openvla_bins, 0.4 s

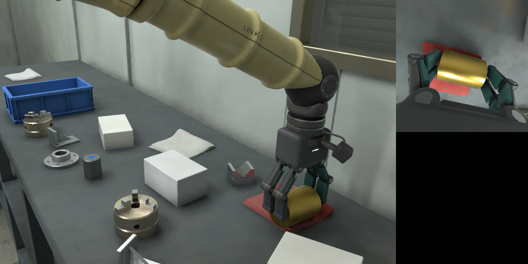R 182 131 688, -1 93 37, -85 18 -50, 92. Camera 1219, 1 -93 -37

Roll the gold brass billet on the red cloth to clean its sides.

139 108 99 128 128 128 209
